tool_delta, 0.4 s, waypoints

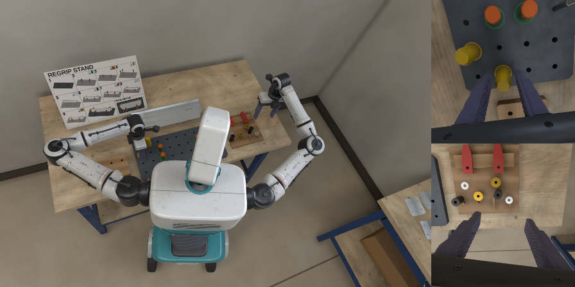R 417 1140 816, 0 100 0, 98 0 19, 77. L -179 1289 643, 0 100 0, 37 0 -93, 42. Base. Camera 1328, 13 87 48, 99 -15 0

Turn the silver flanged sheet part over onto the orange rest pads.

R500500500 L505497456500500500500 B500500500
